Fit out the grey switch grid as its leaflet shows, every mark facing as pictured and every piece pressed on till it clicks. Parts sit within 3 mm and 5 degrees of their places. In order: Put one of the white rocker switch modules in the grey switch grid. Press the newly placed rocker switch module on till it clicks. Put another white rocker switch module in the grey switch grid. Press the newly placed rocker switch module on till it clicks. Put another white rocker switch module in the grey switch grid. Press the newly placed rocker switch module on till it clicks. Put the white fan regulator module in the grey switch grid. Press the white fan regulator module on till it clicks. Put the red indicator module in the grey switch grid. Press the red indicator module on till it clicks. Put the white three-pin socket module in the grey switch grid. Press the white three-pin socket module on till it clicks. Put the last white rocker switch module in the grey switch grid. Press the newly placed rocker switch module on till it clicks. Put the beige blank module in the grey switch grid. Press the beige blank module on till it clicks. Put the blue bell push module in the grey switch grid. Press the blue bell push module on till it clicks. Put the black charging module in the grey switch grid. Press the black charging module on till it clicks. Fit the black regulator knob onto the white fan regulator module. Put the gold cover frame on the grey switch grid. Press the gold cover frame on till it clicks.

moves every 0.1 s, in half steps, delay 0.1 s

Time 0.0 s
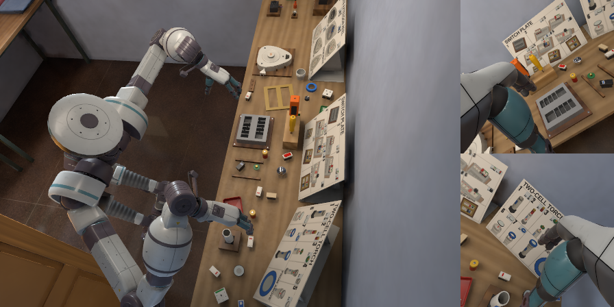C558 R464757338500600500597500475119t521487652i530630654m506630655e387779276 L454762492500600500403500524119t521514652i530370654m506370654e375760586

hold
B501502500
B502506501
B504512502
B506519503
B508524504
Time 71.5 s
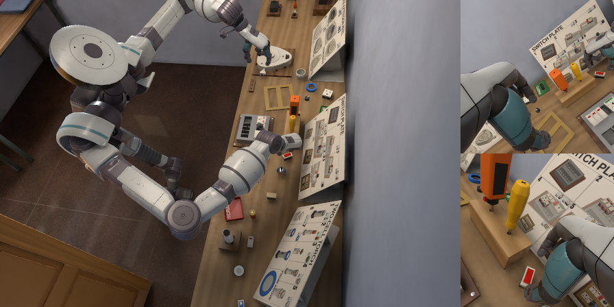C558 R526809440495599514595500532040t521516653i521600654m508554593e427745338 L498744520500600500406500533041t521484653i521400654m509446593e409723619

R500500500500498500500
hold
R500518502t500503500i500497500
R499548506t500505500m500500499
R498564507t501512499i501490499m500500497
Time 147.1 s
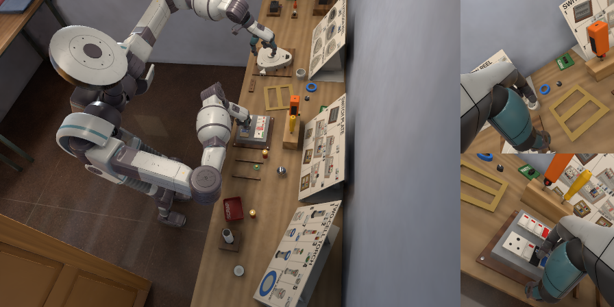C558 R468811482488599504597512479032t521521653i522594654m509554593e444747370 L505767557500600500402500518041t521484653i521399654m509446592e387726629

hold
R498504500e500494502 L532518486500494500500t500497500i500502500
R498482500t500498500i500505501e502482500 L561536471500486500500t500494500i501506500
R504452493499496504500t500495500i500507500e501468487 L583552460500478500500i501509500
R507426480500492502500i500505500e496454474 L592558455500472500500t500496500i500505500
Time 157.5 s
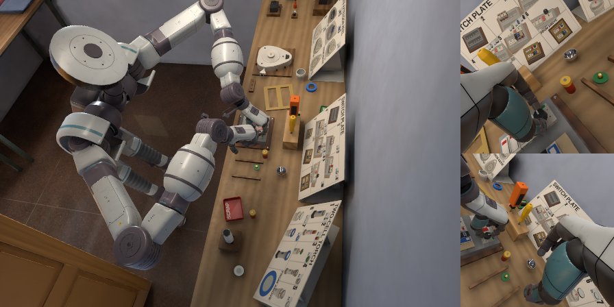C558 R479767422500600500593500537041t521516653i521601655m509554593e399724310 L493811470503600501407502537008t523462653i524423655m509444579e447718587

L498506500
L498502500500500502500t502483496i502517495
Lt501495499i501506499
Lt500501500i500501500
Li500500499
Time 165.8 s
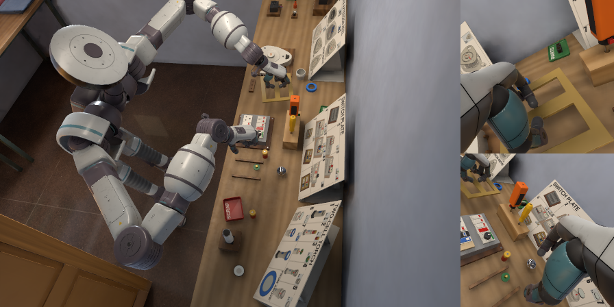C558 R479768422500600500593500537041t521516653i521601655m509554593e399724310 L516803533500600499400500500010t525465634i526424636m509444579e413720617

L404490410499512502500e500496500
L411500402497514503500e518494490
L423502393497514503500e538488477
L437498383497514503500e562482458
L455502381497512503500e579480442
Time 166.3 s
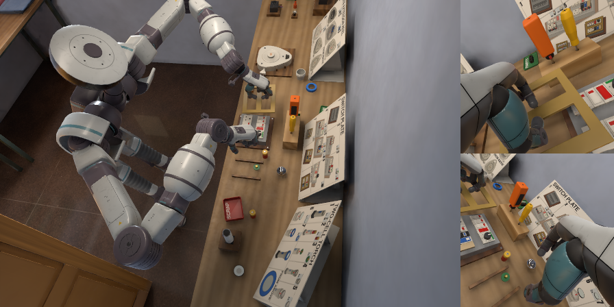C558 R479768422500600500593500537041t521516653i521601655m509554593e400724310 L492800504500600497401500513010t525465634i526424636m509444579e420718613

L471508386497510503500e584484437
L483524410499508502500e574492439
L492536440
L495544470
L498536490498502500500
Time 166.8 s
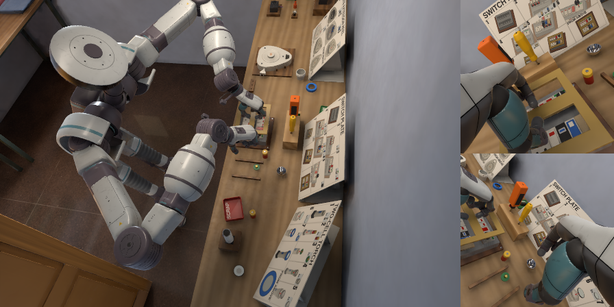C558 R479768422500600500593500537041t521516653i521601655m509554593e400724310 L487806484498600496402499519010t525465634i526424636m509444579e436717599

L498524500
L499512502
L500506502
hold
hold
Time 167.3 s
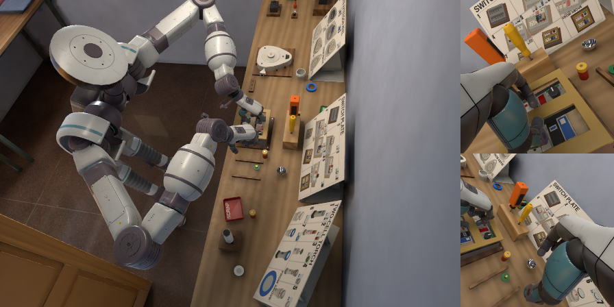C558 R479768422500600500593500537041t521516653i521601655m509554593e399724310 L487810483498600496402499520010t525465634i526424636m509444579e437719599

L500500500
hold
L500502500496500501500
L502506500491500504500
L502510500491500504500
L500512500494500501500
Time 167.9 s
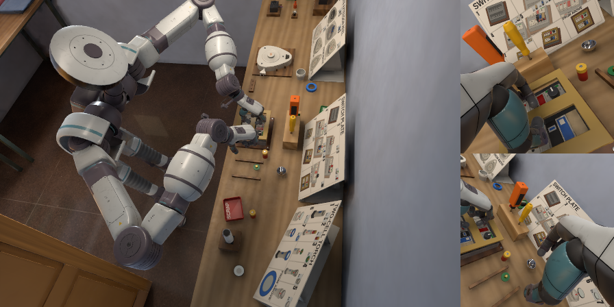C558 R479768422500600500593500537041t521516653i521601655m509554593e399724310 L487812483496600491402498520010t525465634i526424636m509444579e435720600

L498512500
L499512502
hold
hold
L502500500
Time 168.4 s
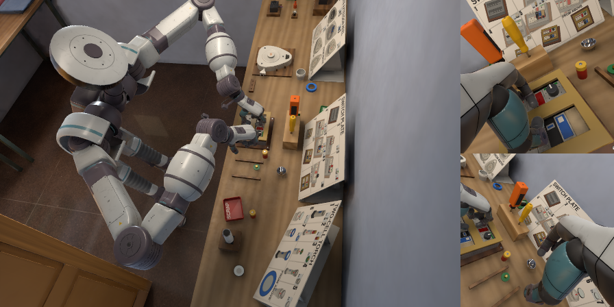C558 R479768422500600500593500537041t521516653i521601655m509554593e399724310 L487814484496599490402498520010t525465634i526424636m509444579e435722601

hold
hold
L500504498499500502500t500488494
L500508498
L501510498
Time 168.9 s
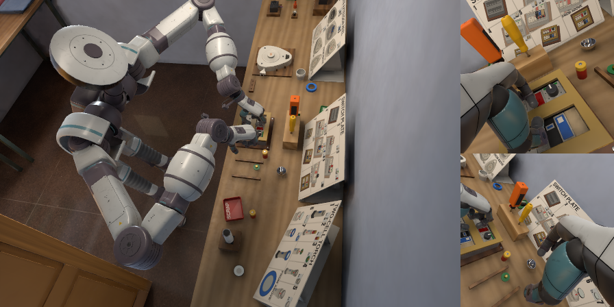C558 R479768422500600500593500537041t521516653i521601655m509554593e399724310 L487815483495599490402497520010t524464634i526424636m509444579e435722601

L501508498e505498495
L500508500e503496497
L500508500t501489495
hold
L500508500500500502500
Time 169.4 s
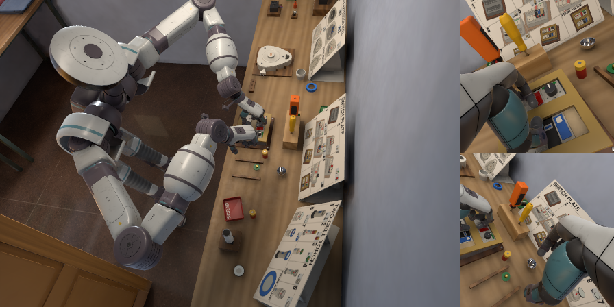C558 R479767422500600500593500537041t521516653i521601655m509554593e400724310 L487816483495599489402498520010t524464634i526424636m509444579e436722600

hold
hold
L500500500
L500494500
L500490500500496500500
L499490502498492500500
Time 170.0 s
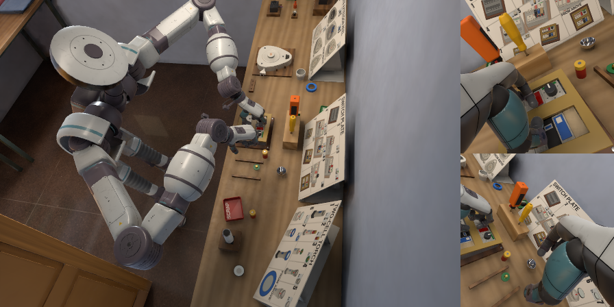C558 R479768422500600500593500537041t521516653i521601655m509554593e400724310 L487815483495599490402497519010t524464634i526424636m509444579e436722600

hold
L498500500
hold
L500502500
hold
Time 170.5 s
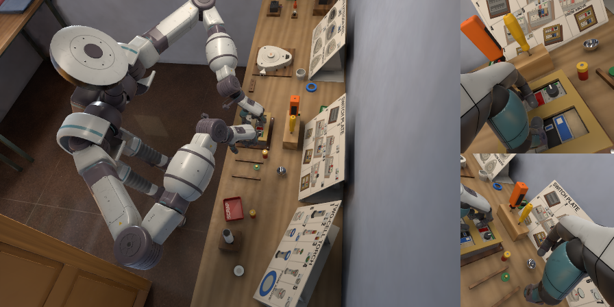C558 R479768422500600500593500537041t521516653i521601655m509554593e400724310 L487815483495599489401497516010t524464634i526424636m509444579e436722600

hold
L500500500500500498500
L500502500497500497500
L500504500
L500506500
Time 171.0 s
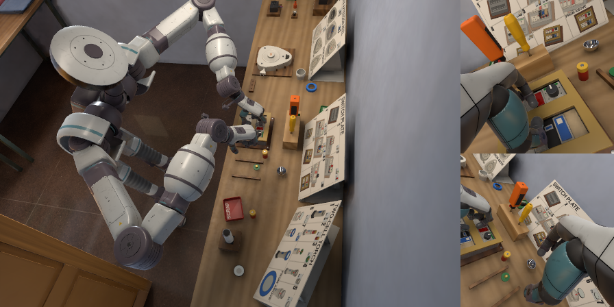C558 R479768422500600500593500537041t521516653i521601655m509554593e400724310 L487815483496599487401498516010t524464634i526424636m509444579e435723601

L502508500
L500508500
hold
L500504500
hold
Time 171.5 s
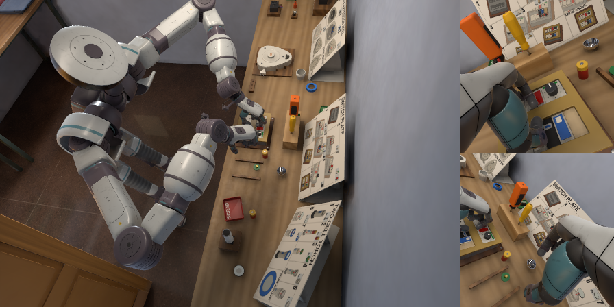C558 R479768422500600500593500537041t521516653i521601655m509554593e400724310 L487816483496599487401498516010t524465634i526424636m509444579e435724601

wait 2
Lt501492496i501508496
L502502500t500497499i500503499
Lt500501500i500499500
hold
Lt500501500i500498500
Lt500502500
Lt500504500i499496500
Lt500508501i498490500m500501504
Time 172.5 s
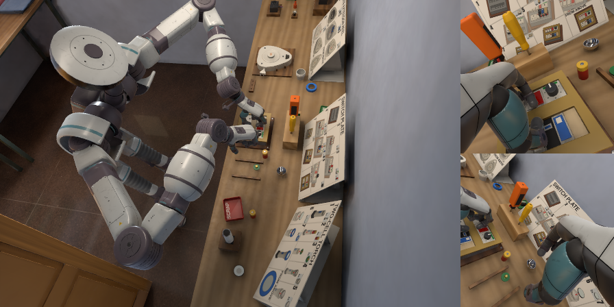C558 R479768422500600500593500537041t521516653i521601655m509554593e400724310 L487816483496599487401498516013t524467633i526423635m509444579e435724600

Lt501507500i499489500m500500507
Li499490500m500500507
L500498500t501504500i499493500m500500508
L500482500t500505500i498491500m500500506
L498464500502498500500t499506505i498491501m500501506e495478505
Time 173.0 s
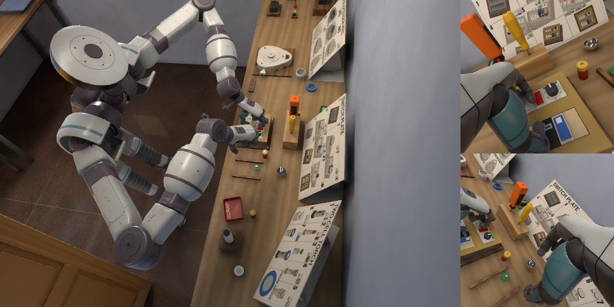C558 R479768422500600500593500537041t521516653i521601655m509554593e400724310 L487815483496599487401498516028t524475634i525409635m509445590e435723601

L476462502509500504500t496507510i498494506e500470500
L453470501516500506500t496508515i498495512e508468492
L440480500519500510500t498508514i498494516
L446482498518502508500t502509510i499494513
L467496502514502505500t502505505
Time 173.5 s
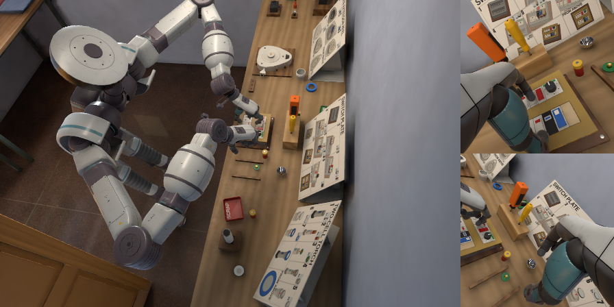C558 R479767422500600500593500537041t521516653i521601655m509554593e399724310 L477808484492600498402493516044t521486650i522397650m509446593e437717599

L488508501t502503502
L498516500
L500518498500500502500t502499500
L500518498t498499499i500499500
L500518500
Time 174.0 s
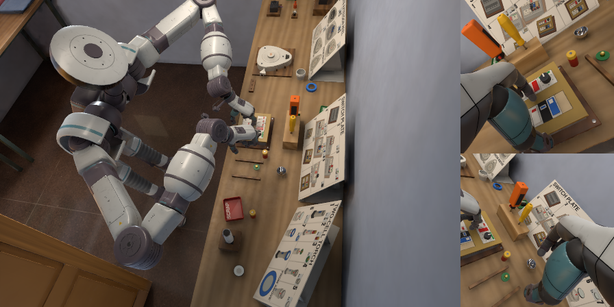C558 R479768422500600500593500537041t521516653i521601655m509554593e400724310 L475811484491600502402490516048t524489654i521396655m509446593e438718597

L499516502i500499500
L499516502t499500500
Li500498500
hold
hold
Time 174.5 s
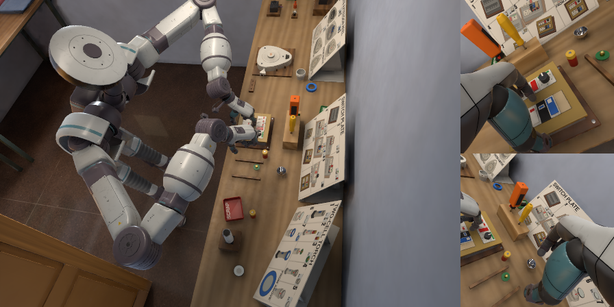C558 R479767422500600500593500537041t521516653i521601655m509554593e399724310 L475811484493600501402493516048t521489653i521396654m509446593e438719597

Li500497501
L499508502t500499499i500500499e504492493
L496480501t497498499e498480500
L492444500501500504500e490472509
L479410499500500498500t498499500e479462513
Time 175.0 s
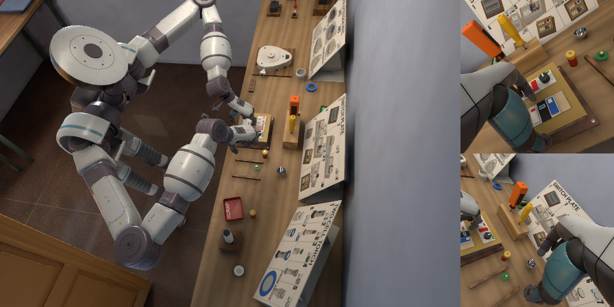C558 R479768422500600500593500537041t521516653i521601655m509554593e400724310 L474806484491600501402491516046t519488652i521397653m509446593e437716598

L462400497498500492500e476460512
L447412492500500492500e483464508
L457448492501500496500e494478501
L484480494
L500498498
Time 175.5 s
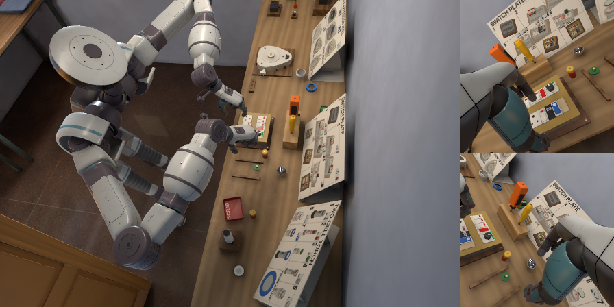C558 R479767422500600500593500537041t521516653i521601655m509554593e399724310 L465788482497600501401497516046t519487652i521397653m509446593e433708600

hold
hold
hold
L500500500
hold
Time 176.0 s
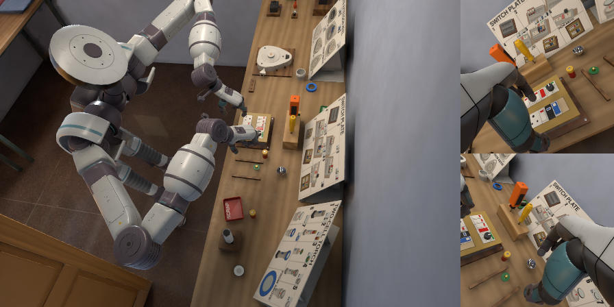C558 R479767422500600500593500537041t521516653i521601655m509554593e399724310 L465788483497600501401496516046t519487652i521397653m509446593e433708600

hold
hold
hold
hold
hold
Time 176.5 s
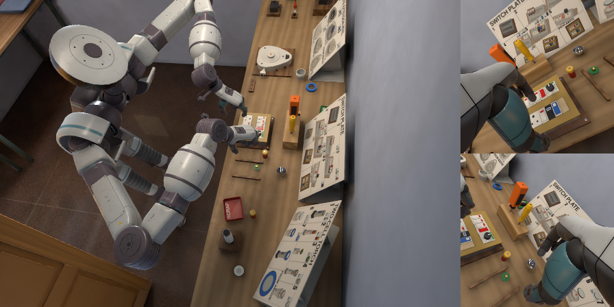C558 R479768422500600500593500537041t521516653i521601655m509554593e399724310 L465788483496600501401496516046t519487652i521397653m509446593e433708600

hold
hold
hold
hold
hold
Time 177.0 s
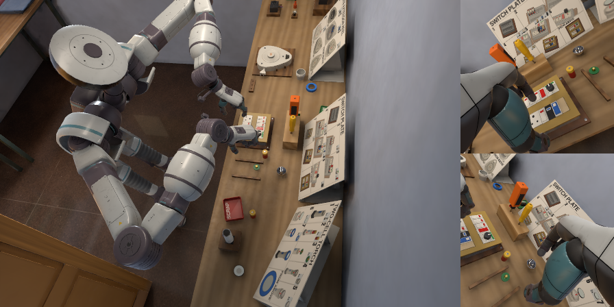C558 R479768422500600500593500537041t521516653i521601655m509554593e399724310 L465788483496600501401496516046t519487652i521397653m509446593e433708600

done
